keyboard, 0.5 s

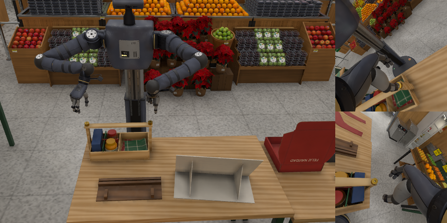R -468 928 1405, 0 100 0, -44 0 -90, 60, tips 16 10 124, 24 84 125, 6 84 125, -10 40 66, -21 39 60. L -46 928 1420, 1 100 0, 3 0 -100, 60, tips 15 -9 124, 24 -84 125, 6 -84 125, -10 -40 66, -21 -39 59. Base. Camera 1231, 1 56 83, 100 -2 0

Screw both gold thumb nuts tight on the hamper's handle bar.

R> a10 r20 w13 q11 L> d10 r20 w13 q12
